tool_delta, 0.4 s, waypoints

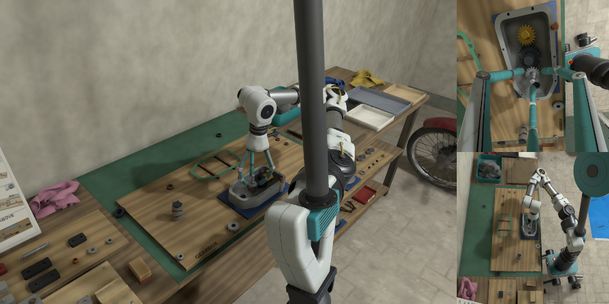R 112 781 982, -1 100 2, 8 2 -100, 44, tips 0 -29 199, 25 14 199, -25 14 199. Base. Camera 872, 2 56 83, 100 -3 0

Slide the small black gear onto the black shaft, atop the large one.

R528479450501500490505t500497500i502501500m498501500 B500500500
